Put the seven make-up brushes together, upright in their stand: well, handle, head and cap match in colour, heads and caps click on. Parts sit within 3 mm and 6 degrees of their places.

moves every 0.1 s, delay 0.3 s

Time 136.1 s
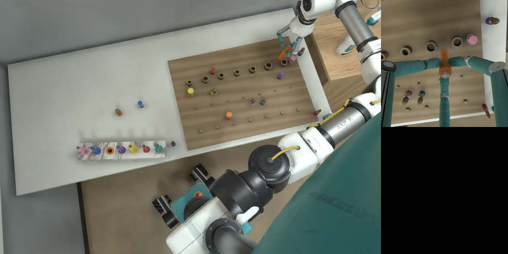C575 R593763398501600503588501452013t500488698i511507699m488507699e632681315

R438499473
R438498472
R439497471
R439497470
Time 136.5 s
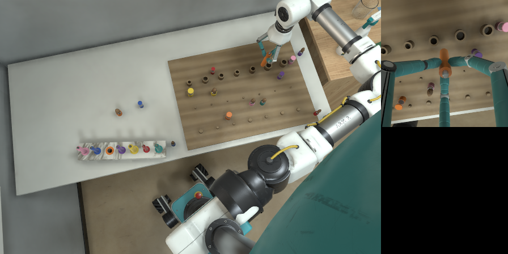C575 R572763390501600503588500452013t500488698i511507699m488507699e630682319

R439497471
R440497472
R440497471
R439498470499500501500
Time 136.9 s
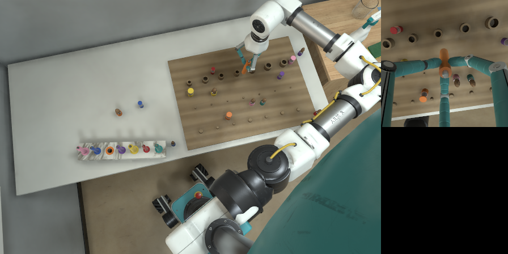C575 R551763381501600503588501452013t500488698i511507699m488507699e625684326

R438497470
R438497471e462513531
R438497473t500516494i474487488m526487488
R438497474
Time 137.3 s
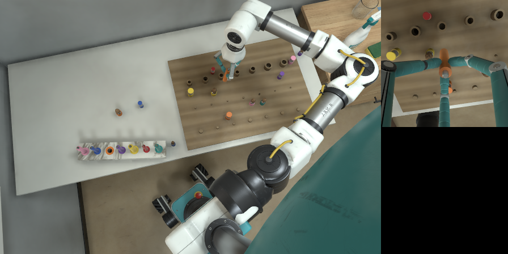C575 R530762372500600502588501452013t500488698i511507699m489507699e615690337

R438498473
R437500472e447511527
R437500471
R437500471
